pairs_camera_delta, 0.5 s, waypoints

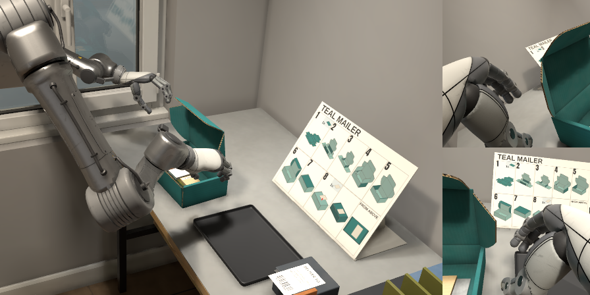R -38 70 1659, -1 48 88, 98 -17 11, 48, tips 13 19 134, 25 83 135, 7 84 135, -11 88 131. L -210 -142 1962, 50 85 18, -86 47 18, 57, tips 13 -14 134, 24 -88 135, 6 -87 135, -12 -88 131. Base. Camera 1775, 8 -87 -50

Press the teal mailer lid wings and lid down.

R: position x=+46 y=-23 z=+0 rotation rx=-7.5 ry=-22.4 rz=-23.6 grip=-1 thumb thumb_x=+0 thumb_y=+3 thumb_z=+0 index index_x=+0 index_y=+0 index_z=+0 middle middle_x=+0 middle_y=+1 middle_z=+0 ring ring_x=+0 ring_y=-6 ring_z=+0 | L: position x=+92 y=-3 z=-12 rotation rx=+4.6 ry=-9.5 rz=+18.9 grip=-15 thumb thumb_x=+2 thumb_y=-8 thumb_z=+0 index index_x=+0 index_y=+8 index_z=+0 middle middle_x=+0 middle_y=+7 middle_z=+0 ring ring_x=+0 ring_y=+9 ring_z=+0 | base forward=+0 left=+0 turn_left=+0.0
